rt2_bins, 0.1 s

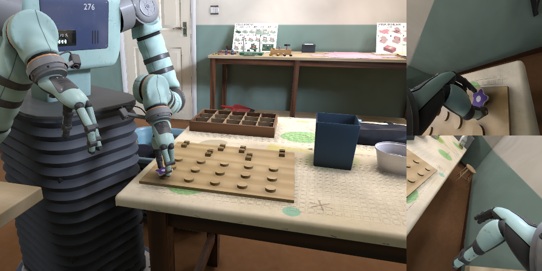R 419 -197 170, 0 0 -100, 100 0 0, 81, tips 13 -10 103, 18 89 104, 3 89 105. L 400 19 31, 0 0 -100, -93 37 0, 23, tips 13 -14 105, 13 -63 105, 6 -36 58. Base. Camera 936 -476 364, -61 73 -32, 77 64 0

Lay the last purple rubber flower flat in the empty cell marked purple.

0 128 128 128 128 128 128 0 128 128 128 128 128 128 128 128 128 127 131 133 128 128 128 230 128 128 128 128 128 128 128 128 128 128 128 128
